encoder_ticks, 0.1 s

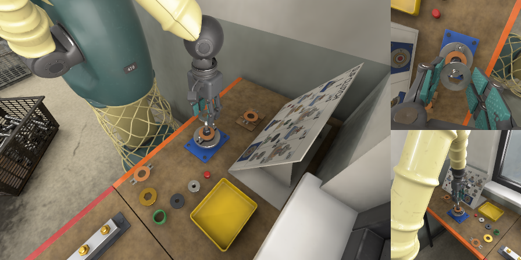R joints 152 1 31 116 -23 -42 -47, 601 22 172, 0 -1 -100, -100 -3 0, 49. Torso joints 608. Base. Camera 874 -261 588, -47 40 -79, 71 70 -7
3774,2055,2399,3366,1791,1572,1513,49,608,0,0,2048

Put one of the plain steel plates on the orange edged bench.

3775,2058,2397,3368,1790,1571,1511,44,608,0,0,2048
